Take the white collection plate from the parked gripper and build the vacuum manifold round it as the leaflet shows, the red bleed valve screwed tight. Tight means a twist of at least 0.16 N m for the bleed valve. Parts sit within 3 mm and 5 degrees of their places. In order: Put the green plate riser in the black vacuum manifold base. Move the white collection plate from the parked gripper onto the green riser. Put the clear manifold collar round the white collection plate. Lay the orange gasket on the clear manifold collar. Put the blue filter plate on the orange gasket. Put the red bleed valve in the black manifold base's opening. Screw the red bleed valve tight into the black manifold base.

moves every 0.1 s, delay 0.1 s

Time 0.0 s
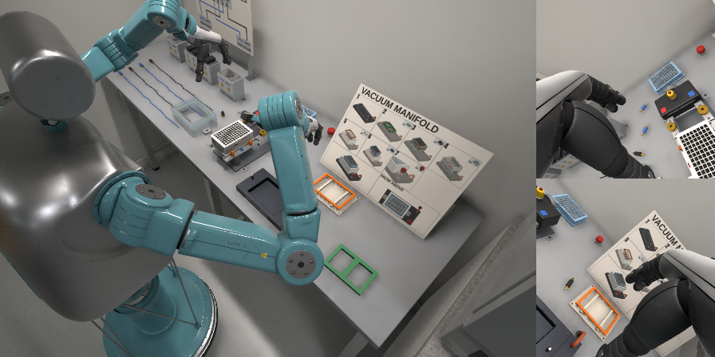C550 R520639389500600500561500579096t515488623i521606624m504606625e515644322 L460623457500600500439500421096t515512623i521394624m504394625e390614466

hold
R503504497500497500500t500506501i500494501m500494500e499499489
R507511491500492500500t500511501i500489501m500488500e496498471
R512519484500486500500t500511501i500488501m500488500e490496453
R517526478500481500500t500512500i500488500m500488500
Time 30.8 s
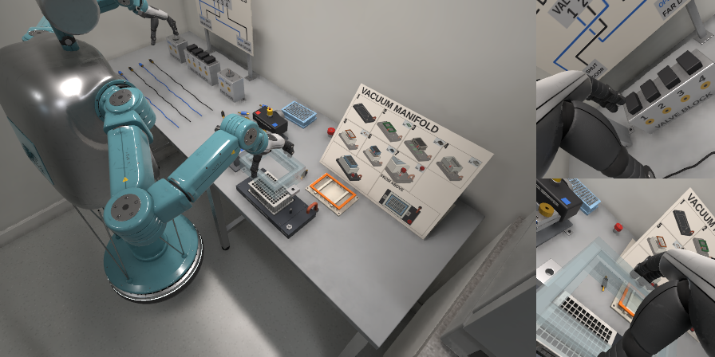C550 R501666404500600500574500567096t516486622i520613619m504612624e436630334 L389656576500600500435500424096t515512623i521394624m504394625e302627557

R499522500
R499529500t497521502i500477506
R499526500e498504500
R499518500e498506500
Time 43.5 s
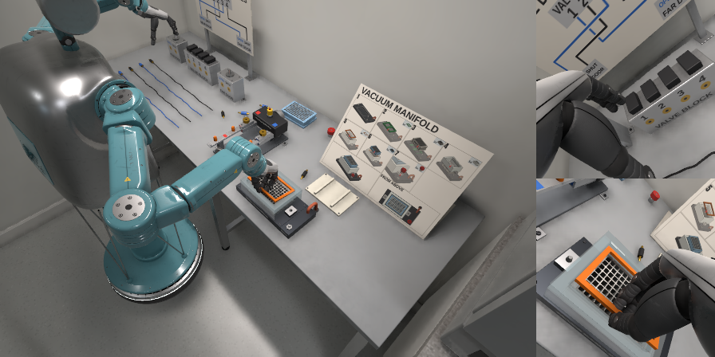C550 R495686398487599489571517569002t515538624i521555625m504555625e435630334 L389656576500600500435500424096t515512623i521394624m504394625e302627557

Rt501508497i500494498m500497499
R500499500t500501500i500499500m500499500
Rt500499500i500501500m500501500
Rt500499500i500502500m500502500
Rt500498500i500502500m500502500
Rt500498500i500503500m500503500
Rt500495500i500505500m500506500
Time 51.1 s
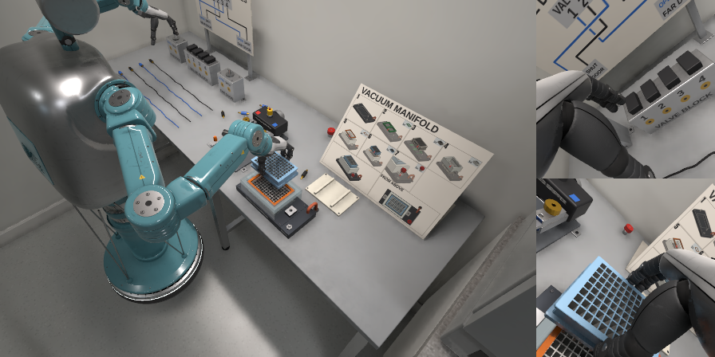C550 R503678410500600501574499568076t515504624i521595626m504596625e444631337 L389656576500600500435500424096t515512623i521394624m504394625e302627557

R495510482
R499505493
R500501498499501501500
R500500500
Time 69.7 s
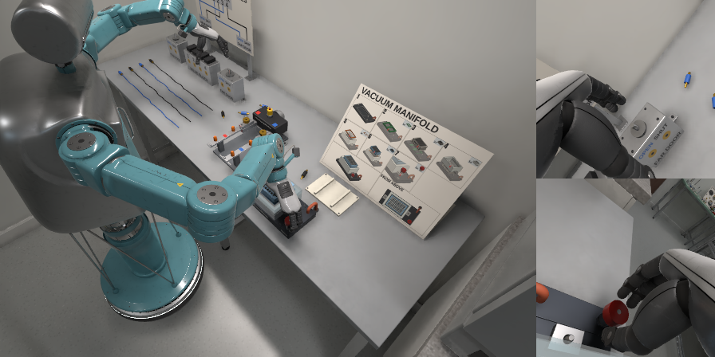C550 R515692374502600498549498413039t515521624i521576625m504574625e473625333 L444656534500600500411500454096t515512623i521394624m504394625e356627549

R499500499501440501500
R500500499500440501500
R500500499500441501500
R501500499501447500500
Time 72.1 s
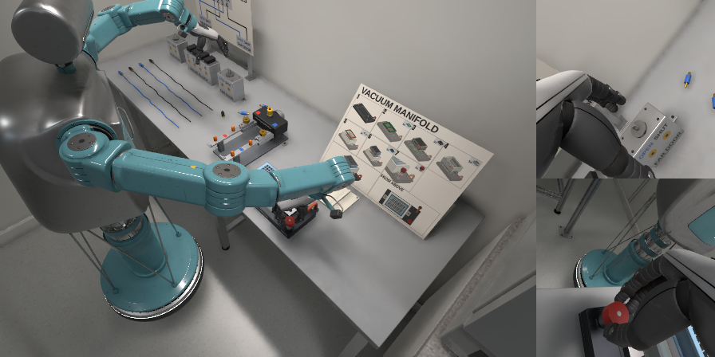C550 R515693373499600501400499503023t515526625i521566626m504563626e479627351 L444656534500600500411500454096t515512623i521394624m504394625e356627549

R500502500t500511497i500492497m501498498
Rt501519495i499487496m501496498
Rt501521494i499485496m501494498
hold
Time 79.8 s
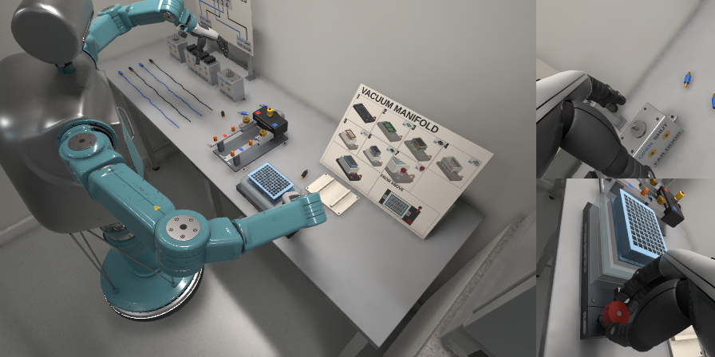C550 R515693373500600499497501600021t513527624i522565626m504562625e463626318 L444656534500600500411500454096t515512623i521394624m504394625e356627549

R497501499501542500500
R497501499500539500500
R497501500500537500500
R497501501501536500500
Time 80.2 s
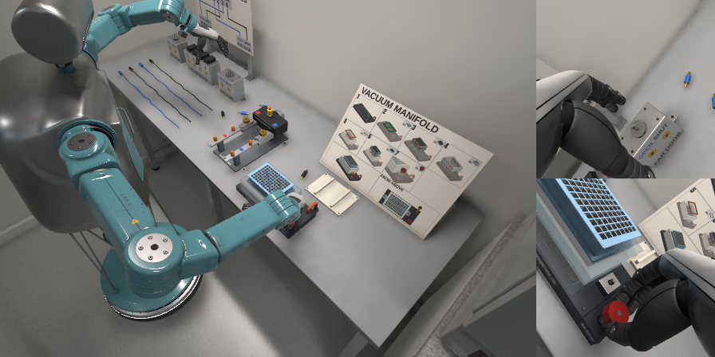C550 R515693373500600499554501584021t514528624i522565626m504563625e453624308 L444656534500600500411500454096t515512623i521394624m504394625e356627549

R496501501501535500500
R497501501500536500500
R497501502500538500500
R497501502500540500500e513497509
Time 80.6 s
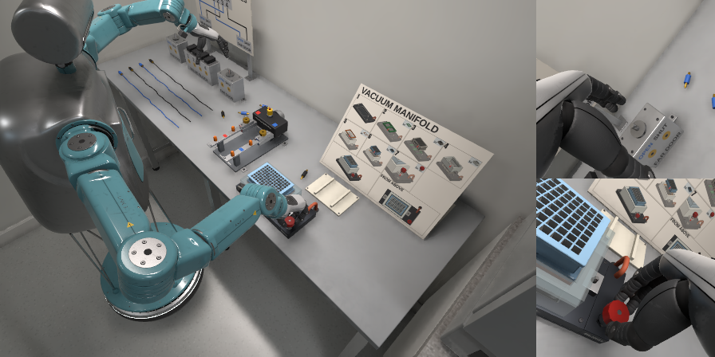C550 R515693373500600500589500546021t514528624i522566626m504563625e450625306 L444656534500600500411500454096t515512623i521394624m504394625e356627549

R498501502500547501500t506518495i499484495
R498501503500556501500
R498501503500561500500
R499500503500561500500
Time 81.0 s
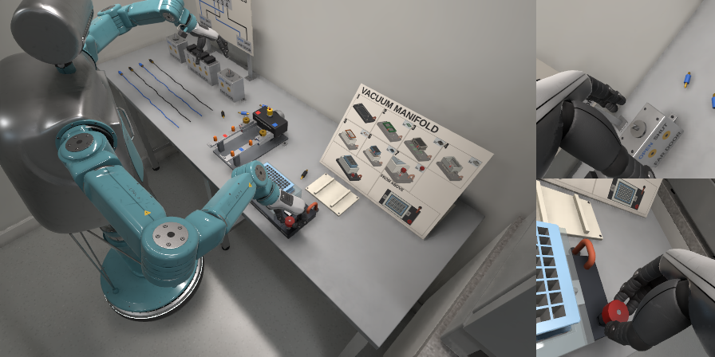C550 R515693373500600501597501475021t515528624i522566626m504563625e459624313 L444656534500600500411500454096t515512623i521394624m504394625e356627549

R499500503499561500500e534502548
R500500503499559500500t504514496i499488496m500496499
R500500503499551500500t501505499i499496499m500499500
R500500503499540500500t499500500i500501500m500501500
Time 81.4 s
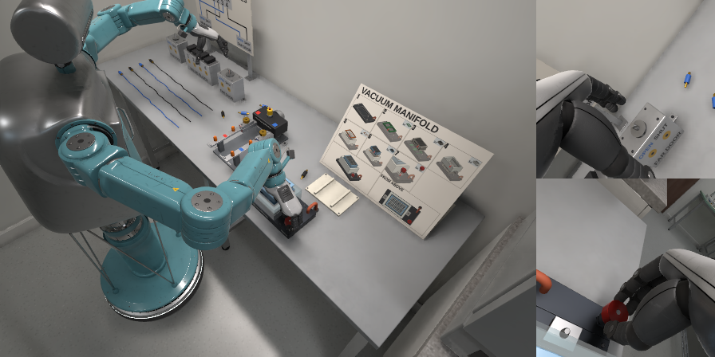C550 R515693373500600500545500410021t516528624i522566626m504562625e472625331 L444656534500600500411500454096t515512623i521394624m504394625e356627549

R500500502500523500500t500499500i500501500m500502500
R500499502500509500500t500498500i500501500m500502500
R500498501t501497500i500502500m500502500
R500497501500498500500t500494500i500505500m500507500
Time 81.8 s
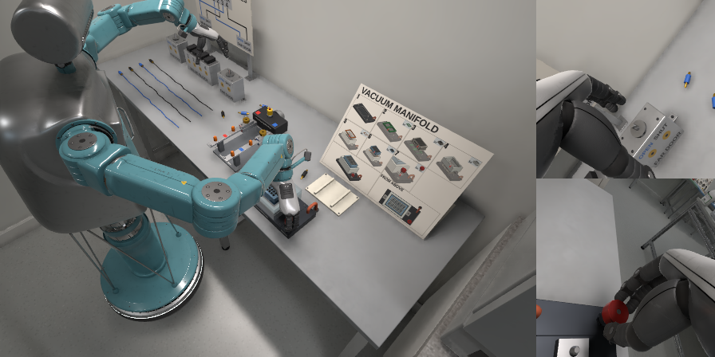C550 R515693374500600500517500401026t515526624i522569626m504565625e475627338 L444656534500600500411500454096t515512623i521394624m504394625e356627549

R500497501500485500500t500494500i500507499m500510499e497493492
R500498500500470500500i499505499m500507500
R500499499500455500500i499501499
R500500499500445500500
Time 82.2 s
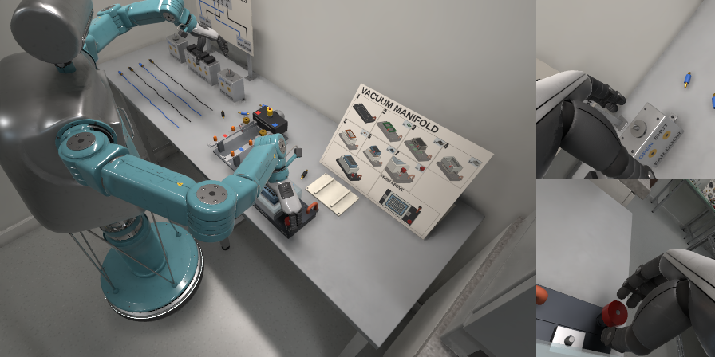C550 R515692374500600500545500411039t515520624i521575625m504574625e474625335 L444656534500600500411500454096t515512623i521394624m504394625e356627548

R500500499500440500500i500499500
R499500499500439500500
R499500499501439500500
R500500499501441500500
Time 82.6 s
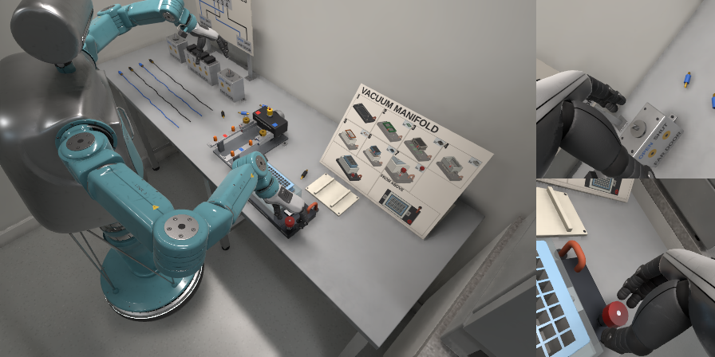C550 R515692374500600499597500477039t515520624i521574625m504574625e462625317 L444656534500600500411500454096t515512623i521394624m504394625e356627548

R500499499501448500500
R500499499501456500500
R501500499501460500500
R501500499501462500500
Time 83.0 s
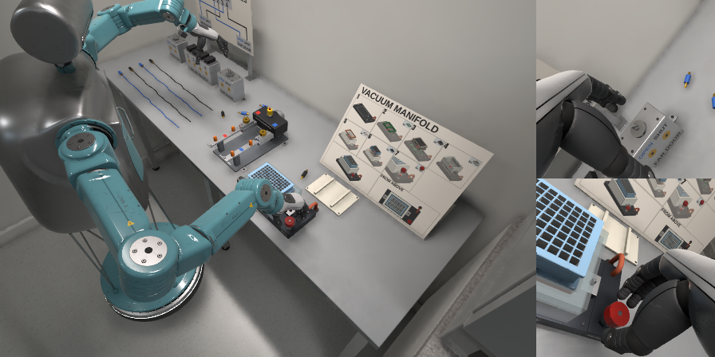C550 R514692374499600499588501547039t515520624i521574625m504574625e451624307 L444656534500600500411500454096t515512623i521394624m504394625e356627548

R501500499501464500500
R501500500501464500500
R502500500500463500500
R502500499500461500500e518497514
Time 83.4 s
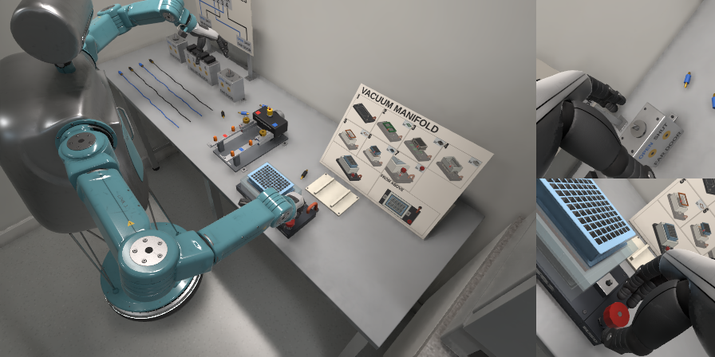C550 R515692373500600500552500585039t515520624i521574625m504574625e451624307 L444656534500600500411500454096t515512623i521394624m504394625e356627548

R501499499500460500500
R502498500501455500500
R501500500500447500500
R501500501500441500500
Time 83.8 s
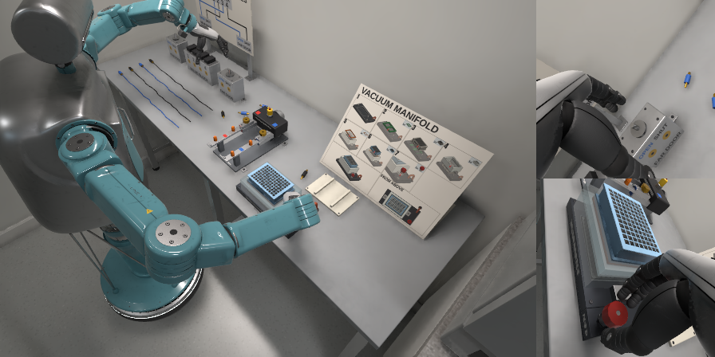C550 R515692373500600500492500600039t515520624i521574625m504574625e460624314 L444656534500600500411500454096t515512623i521394624m504394625e356627549

R501501501500439500500
R500501501500438500500
R499502501499438500500e525504557
R498503501498444500500t500505500i500495500m500496500
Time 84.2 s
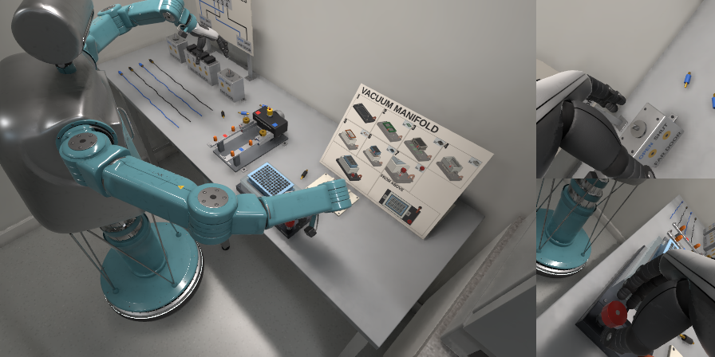C550 R516692373500600502418499557038t515520624i521574625m504572625e474627335 L444656534500600500411500454096t515512623i521394624m504394625e356627549

R499503502498453500500t500511500i500489500m500492500
R499503501498468500500t500511500i500489500m500489500
R499503501498485500500t500511500i500489500m500490500
Rt500502499i500498499m501502500
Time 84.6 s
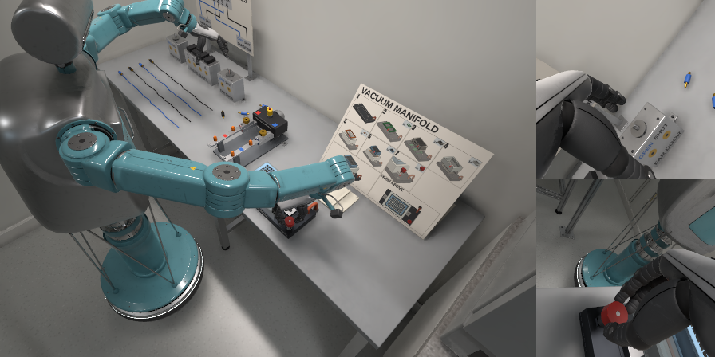C550 R515693373499600501400499503023t515527625i521567626m504563625e479628350 L444656534500600500411500454096t515512623i521394624m504394625e356627549

Rt501510497i499494498m501502499
R500503500t501518494i499490496m501499498
Rt501519494m500496498
Rt501520494i500486496m500494498
R499501500500502500500
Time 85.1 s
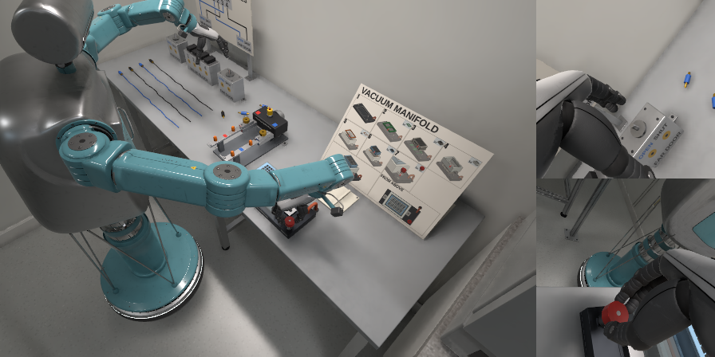C550 R515693373500600500400500502022t515528624i521566625m504564624e479628351 L444656534500600500411500454096t515512623i521394624m504394625e356627549

R499501500500515500500e498498492
R500501500500530500500
R500501499500545500500
R499502499500555500500
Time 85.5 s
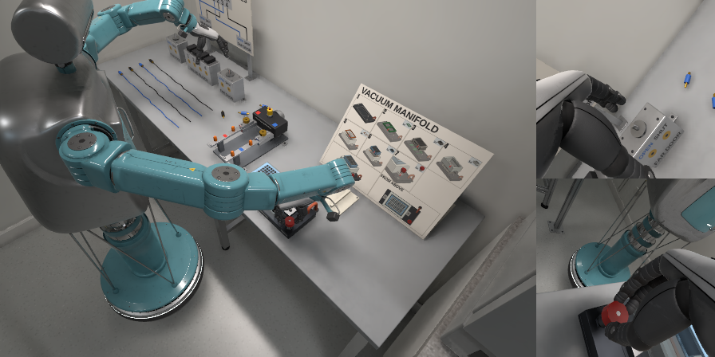C550 R515693373500600500403500523021t514528624i522565625m504563624e478628348 L444656534500600500411500454096t515512623i521394624m504394625e356627549

R499501499500560500500e476495444
R499501499500562500500t505520494
R499501499500562500500
R498501499501561500500
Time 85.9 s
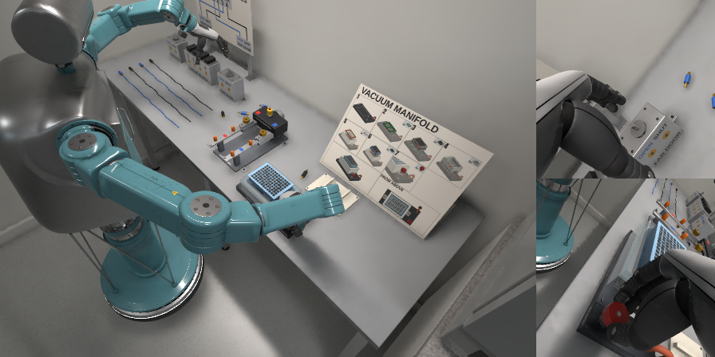C550 R515693373500600499451501587021t512528624i522565625m504563624e469627327 L444656534500600500411500454096t515512623i521394624m504394625e356628549

R498501499501554500500t507520494
R498501499501546500500
R498501499500541500500
R497501500500538500500
